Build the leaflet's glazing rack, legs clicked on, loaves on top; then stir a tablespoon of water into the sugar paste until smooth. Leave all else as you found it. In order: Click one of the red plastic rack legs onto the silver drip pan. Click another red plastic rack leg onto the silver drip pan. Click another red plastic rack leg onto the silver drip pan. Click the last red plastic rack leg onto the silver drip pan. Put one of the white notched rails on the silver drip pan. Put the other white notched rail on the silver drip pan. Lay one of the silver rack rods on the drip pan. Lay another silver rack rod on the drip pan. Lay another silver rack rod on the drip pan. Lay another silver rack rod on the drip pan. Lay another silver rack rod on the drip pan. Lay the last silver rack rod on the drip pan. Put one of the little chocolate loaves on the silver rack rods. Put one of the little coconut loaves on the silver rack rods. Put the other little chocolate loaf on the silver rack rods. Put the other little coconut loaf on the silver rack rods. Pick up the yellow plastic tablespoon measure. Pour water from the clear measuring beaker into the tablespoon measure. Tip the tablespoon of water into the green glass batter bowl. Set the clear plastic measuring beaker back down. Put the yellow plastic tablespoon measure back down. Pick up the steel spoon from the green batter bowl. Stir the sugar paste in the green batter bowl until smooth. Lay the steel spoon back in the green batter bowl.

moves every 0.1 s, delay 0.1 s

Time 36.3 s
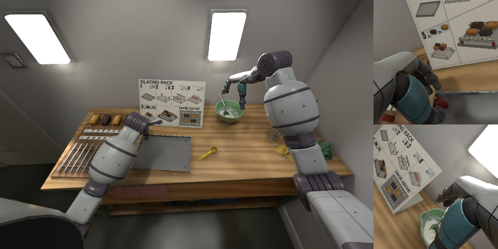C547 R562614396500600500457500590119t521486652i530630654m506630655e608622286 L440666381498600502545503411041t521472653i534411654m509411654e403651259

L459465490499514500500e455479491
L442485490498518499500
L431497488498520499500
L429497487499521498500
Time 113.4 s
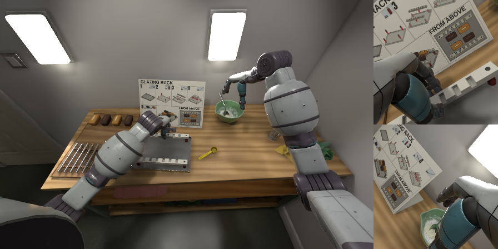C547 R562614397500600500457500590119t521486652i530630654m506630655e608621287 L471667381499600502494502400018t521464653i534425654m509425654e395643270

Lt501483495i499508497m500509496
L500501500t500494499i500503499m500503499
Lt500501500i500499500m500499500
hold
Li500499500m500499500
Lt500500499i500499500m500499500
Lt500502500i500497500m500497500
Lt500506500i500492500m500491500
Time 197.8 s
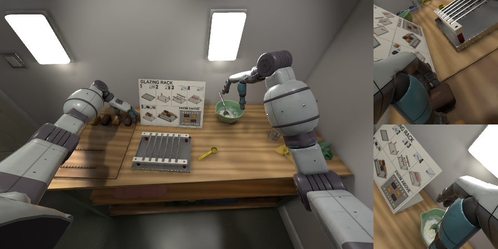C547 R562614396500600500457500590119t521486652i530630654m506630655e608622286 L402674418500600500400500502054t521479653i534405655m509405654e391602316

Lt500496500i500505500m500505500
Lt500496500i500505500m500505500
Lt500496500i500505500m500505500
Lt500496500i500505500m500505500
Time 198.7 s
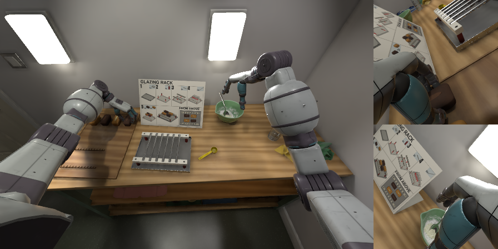C547 R562614396500600500457500590119t521486652i530630654m506630655e608621286 L402675418500600500400500502041t521473653i534412654m509412654e391602316

Li500505499
hold
L500498500
L500493500
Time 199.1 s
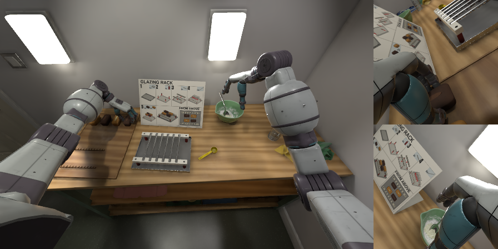C547 R562614396500600500457500590119t521486652i530630654m506630655e608621286 L402674418500600500400500502040t521473654i534413654m509412655e391602316

L500484500
L500473499
L500466498
L499463498e485491495
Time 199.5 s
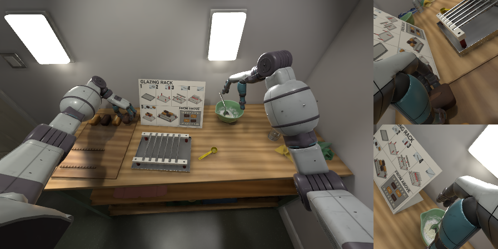C547 R562614396500600500457500590119t521486652i530630654m506630655e608621286 L402664417500600500400500502040t521473654i534413654m509412655e387601314

L500471499e489491497
L500486500
L501497500
hold
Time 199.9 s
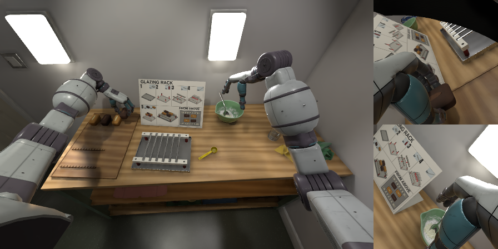C547 R562614397500600500457500590119t521486652i530630654m506630655e608621287 L402657417500600500400500502040t521473654i534413654m509412655e384599313

hold
L500485501
L503472501500499500500
L514464492501492500500
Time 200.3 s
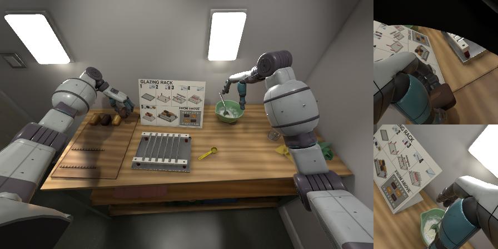C547 R562614396500600500457500590119t521486652i530630654m506630655e608621286 L403651417500600500400500502040t521473654i534413654m509412655e383597313

L527470479500485500500
L536486467500480500500e463516453
L542499461500477499500e464516448
L545506457500475498500e468515448
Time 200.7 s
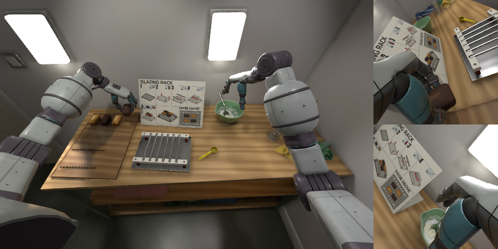C547 R562614396500600500457500590119t521486652i530630654m506630655e608622286 L414644408498600500402498480040t521473654i534413654m509412655e373602302

L546504458500474498500
L547502458500474498500
L549503456500474498500
L549504456500474499500
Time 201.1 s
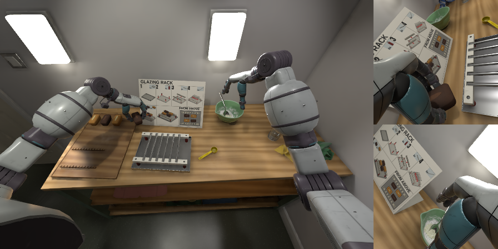C547 R562614397500600500457500590119t521486652i530630654m506630655e608622286 L436646389499600499419499441040t521473654i534413654m509412655e361607279

L548503458501475499500e499517475
L546501459501475499500e507524480
L544499459500474499500e514528484
L544497459500474499500e522532490
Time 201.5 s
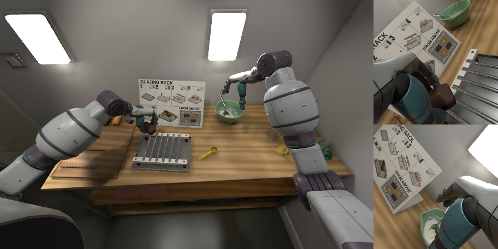C547 R562614396500600500457500590119t521486652i530630654m506630655e608621286 L453646374499600500442500419040t521473654i534413654m509412655e361613272

L544495460500475500500e532537496
L545498459500475500500
L544500460500475501500
L538517466499479501500
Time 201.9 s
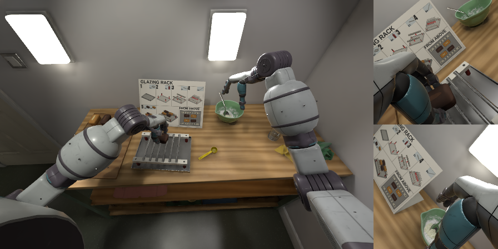C547 R562614397500600500457500590119t521486652i530630654m506630655e608621286 L473645355501600501480501402040t521473654i534413654m509412655e378632268

L530536475499485501500
L518541485499492501500
L508532493
L502518499
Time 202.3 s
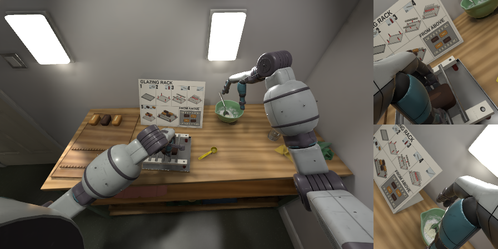C547 R562614396500600500457500590119t521486652i530630654m506630655e608621286 L482658348500600500495500400040t522473654i534413654m509412655e388642262

L501510499
hold
hold
hold
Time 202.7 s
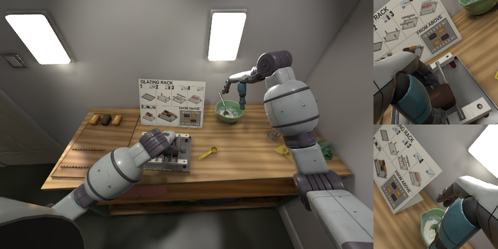C547 R562614397500600500457500590119t521486652i530630654m506630655e608621287 L482660348500600500494500400040t521473654i534413654m509412654e388642262

hold
Lt501493499i499503500m499503499
Lt500497500i500501500m500501500
Lt500501500i501500500m500499500
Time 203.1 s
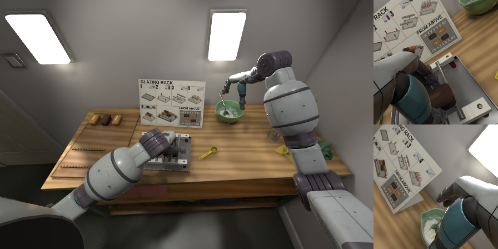C547 R562614397500600500457500590119t521486652i530630654m506630655e608622286 L482660348500600500494500400041t521473654i534412655m509412654e388642262

Li500499500
Lt500501500m500499500
Lt500501500i500499500m500499500
Lt500503500i500497500m500497500
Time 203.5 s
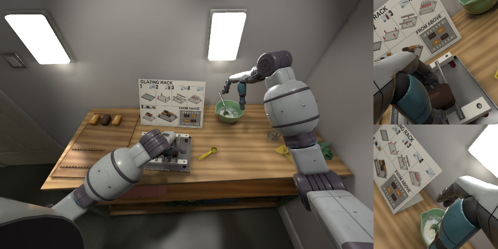C547 R562614396500600500457500590119t521486652i530630654m506630655e608621286 L482661347500600500494500400044t521475654i534411655m509411655e388642261

Lt500506500i500494500m500494500
Li500493500m500493500
hold
hold
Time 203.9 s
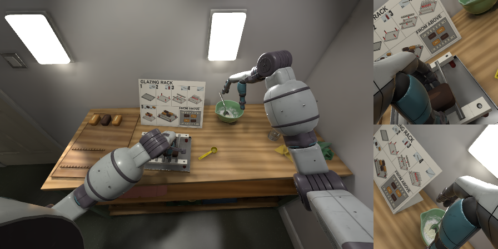C547 R562614397500600500457500590119t521486652i530630654m506630655e608621286 L482661348500600500494500400055t521480654i534405655m509404655e388642261

hold
L500500501500499500500
hold
L500500500
hold
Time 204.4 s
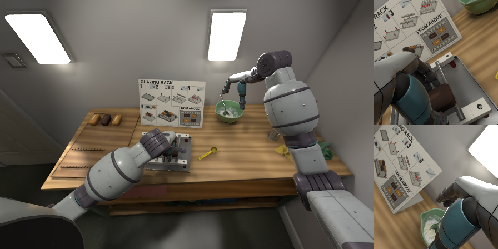C547 R562614397500600500457500590119t521486652i530630654m506630655e608621286 L482661348500600500495500400057t521481654i534404655m509403655e388642261

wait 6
L500499500
L498488500e498496507
L495475501500499500500e497494512
L479472509500494500500e493491511
L462478518500488500500
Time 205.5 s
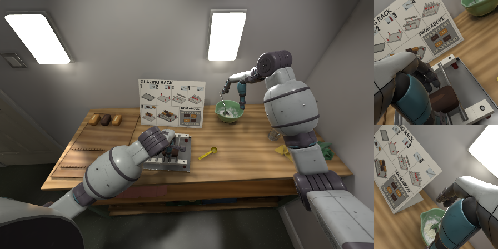C547 R562614397500600500457500590119t521486652i530630654m506630655e608621286 L480654348500600500496500400057t521481654i534404655m509403655e387640264

L449486525500484500500
L445491528500482500500
L445494530499481501500
L446494531500481501500e490491504
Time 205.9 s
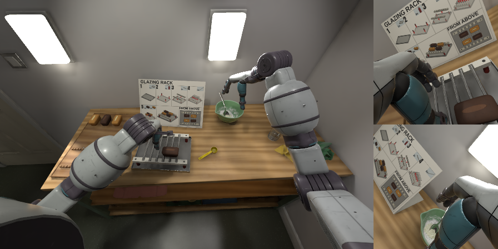C547 R562614396500600500457500590119t521486652i530630654m506630655e608622286 L459648358501600500520500402057t521481654i534404655m509403655e381637264

L447495532500481501500e491491505
L446498531500481501500e493492505
L445499531500481501500e496494506
L444500531500481501500e496494507
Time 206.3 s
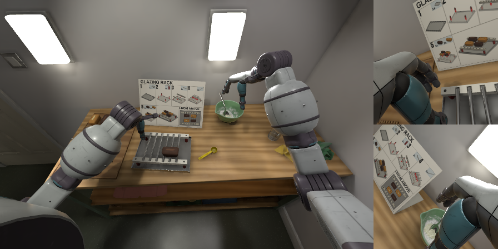C547 R562614397500600500457500590119t521486652i530630654m506630655e608622286 L437647371501600499545499411057t521481654i534404655m509403655e378633266

L444500532501481501500e497494510
L443499532501481502500e498493512
L441500530500481501500e498493512
L440497529501481501500e498491513
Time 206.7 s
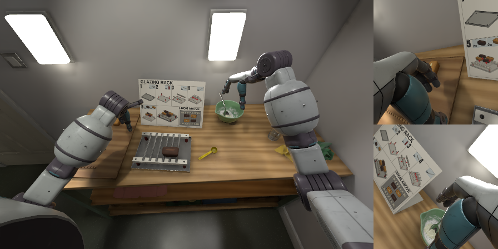C547 R562614396500600500457500590119t521486652i530630654m506630655e608622286 L416647382501600499565499424057t521481654i534404655m509403655e377631269

L441500527501481501500e499492514
L443503527500481502500e502492517
L444505529500481502500e504492521
L445503531501481501500e506490525
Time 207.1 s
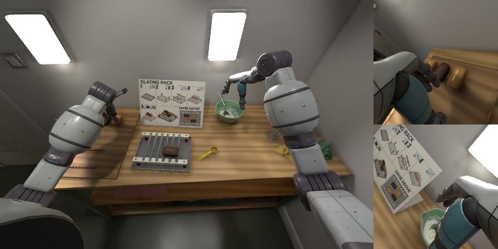C547 R562614396500600500457500590119t521486652i530630654m506630655e608622286 L392647394501600499583499445057t521481654i534404655m509403655e377628276

L446505530501482501500e507489527
L446504530501482501500e508486529
L446505529500481502500e509484532
L448506527500481502500e510482533
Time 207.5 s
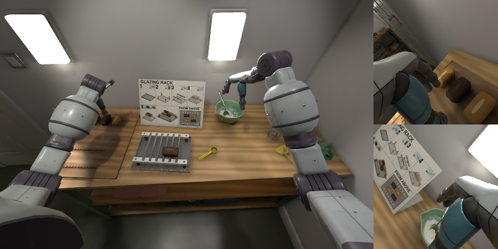C547 R562614397500600500457500590119t521486652i530630654m506630655e608621286 L369648406501600499595498469057t521481654i534404655m509403655e380623287

L451514526501483502500e512482533
L454520526501485502500e514481532
L469527518501490502500e513488523
L487530509501495502500
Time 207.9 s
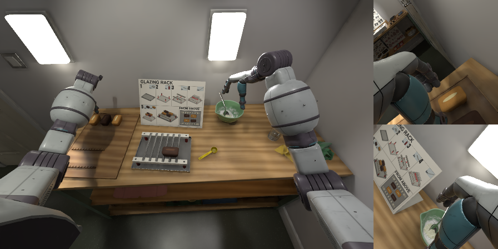C547 R562613397500600500457500590119t521486652i530630654m506630655e608621286 L348653417501600499600498493057t521481654i534404655m509403655e385615301

L498522503
L500511501
L500505500
hold
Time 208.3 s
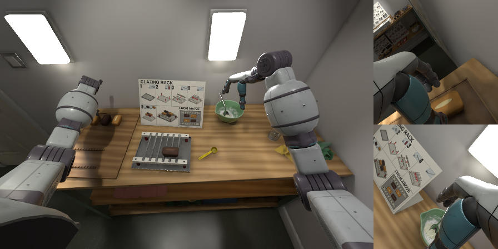C547 R562614397500600500457500590119t521486652i530630654m506630655e608621286 L344662419500600500600500498057t521481654i534404655m509403655e388614304

hold
hold
L500507502
L500514503
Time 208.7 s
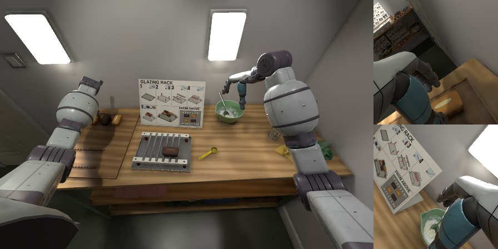C547 R562614396500600500457500590119t521486652i530630654m506630655e608621286 L344663419500600500600500498057t521481654i534404655m509403655e388615304

L500517502
L499517501500499500500
L498517500
L498516500
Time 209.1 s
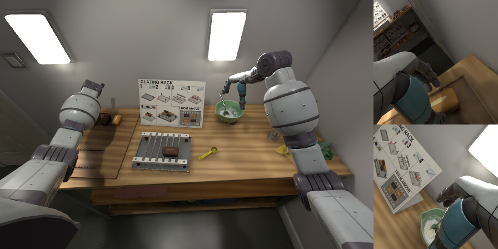C547 R562614396500600500457500590119t521486652i530630654m506630655e608621286 L344670420500600500600500499057t521481654i534404655m509403655e390615305

L499513499
L500509500
L500505500
L500502500
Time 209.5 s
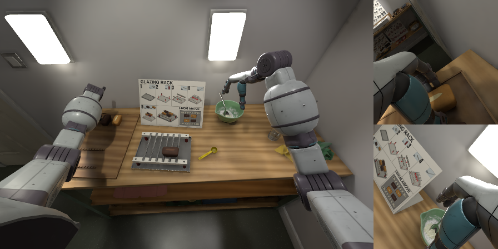C547 R562614396500600500457500590119t521486652i530630654m506630655e608621286 L343675420500600500600500499057t521481654i534404655m509403655e391616306

hold
hold
Lt500493500i499504500m500504500
Lt500492500i499505500m500505500
Lt500492500i500505500m500505500
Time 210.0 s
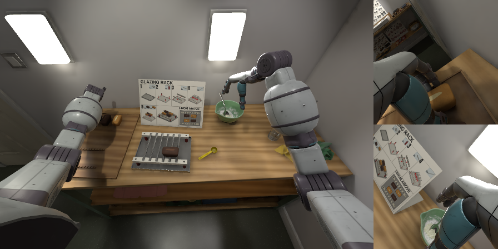C547 R562614397500600500457500590119t521486652i530630654m506630655e608621286 L343675420500600500600500499055t521480654i534404655m509404655e391616306

Lt500494500i500505500m500505500
Lt500495500i500505500m500505500
Lt500500499i500501500m500505500
Lt500497499i500501500m500501500
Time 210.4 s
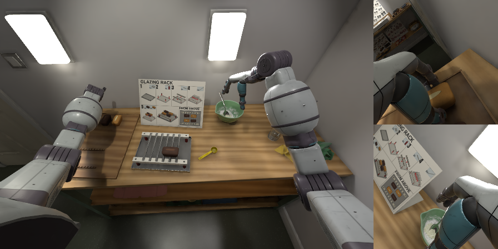C547 R562614396500600500457500590119t521486652i530630654m506630655e608621286 L343675420500600500600500499042t521472654i534410655m509410655e391616305

Lt501492498i500502499m500501499
Lt501489498i500503499m500502499
Lt501491498i500504499
L500497500t500492499m499504499
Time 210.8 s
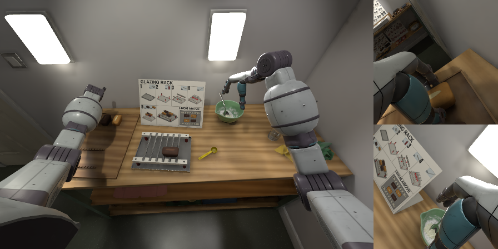C547 R562614396500600500457500590119t521486652i530630654m506630655e608621286 L343675420500600500600500499040t522471653i534410654m509410655e391616305

L500492500
L500484500
L501474500
L501466500
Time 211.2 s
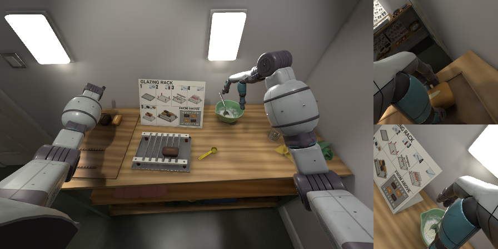C547 R562614396500600500457500590119t521486652i530630654m506630655e608621286 L343670420500600500600500499040t521471653i534410654m509410655e390615305

L501462499
L501470498
L501486499
L500498500
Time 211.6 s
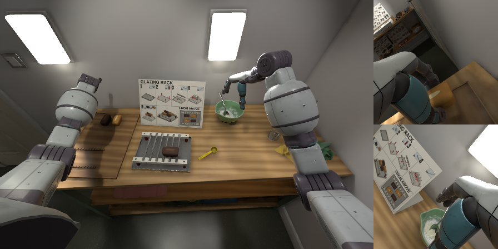C547 R562614397500600500457500590119t521486652i530630654m506630655e608622287 L344657420500600500600500499040t521471653i534410654m509410655e388614305

hold
hold
hold
L500486499e494495499
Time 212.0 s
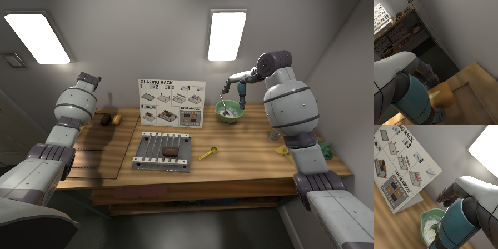C547 R562614396500600500457500590119t521486652i530630654m506630655e608621286 L344657420500600500600500499040t521471653i534410654m509410655e388613305

L503472497500501500500
L514463489500506500500
L529468480500513500500
L542483472500518500500
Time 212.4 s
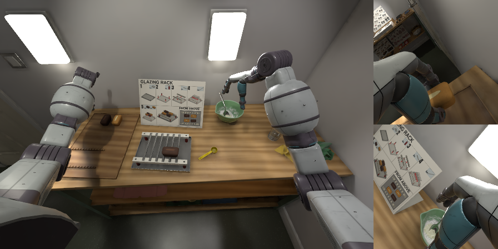C547 R562614397500600500457500590119t521486652i530630654m506630655e608622286 L348646417500600500600500493040t521471653i534410654m509410655e383615299

L549497469499520499500
L554506467499522499500e486521459
L555506467499522499500e486517460
L555504467499522499500e488514464
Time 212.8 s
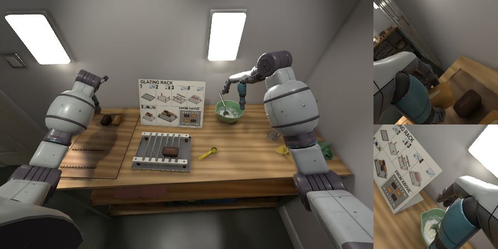C547 R562614396500600500457500590119t521486652i530630654m506630655e608622286 L365644406499600501595501468040t521471653i534410654m509410655e378622286

L553502467499522498500e490511467
L553502467499522498500e491508469
L552502467499522499500e491506471
L552502466499522499500e491505473
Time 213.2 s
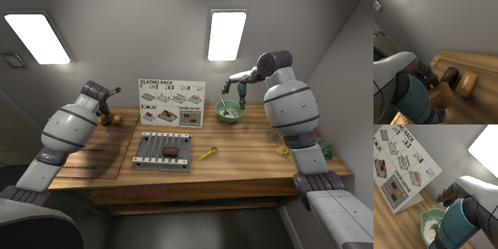C547 R562613397500600500457500590119t521486652i530630654m506630655e608621287 L391646391499600501578501437040t521471653i534410654m509410655e373627269

L553501465499522499500e492504475
L554499465499522499500e493503478
L555499465499522499500e494502481
L554500466499522499500e495501485
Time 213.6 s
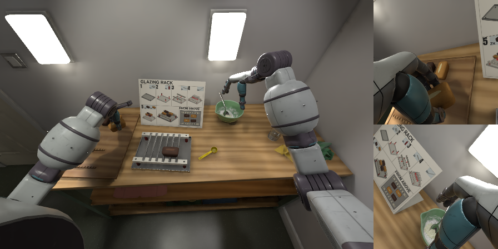C547 R562613397500600500457500590119t521486652i530630654m506630655e608622286 L413646377499600501554501416040t521471653i534410654m509410655e370628260

L552496468499522498500
L553494467499522498500
L554496465499522499500
L556499465499522499500
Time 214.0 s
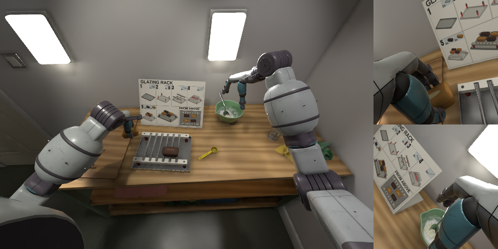C547 R562614397500600500457500590119t521486652i530630654m506630655e608621286 L435644363499600500526501403040t521471653i534410654m509410655e369629256

L554504468499522499500
L543521474499518499500e502505491
L529537482499513499500e501506483
L515540491e500506483
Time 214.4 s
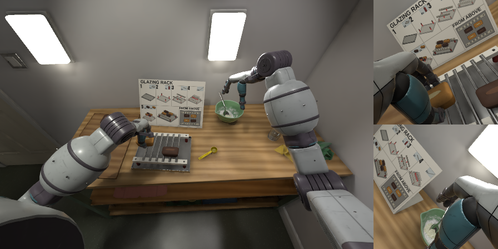C547 R562614397500600500457500590119t521486652i530630654m506630655e608621287 L453647352499600500501500400040t521471653i534410654m509410655e370630254

L506531497500502498500e502506486
L501519500
L500509500
Li499505499m501505498
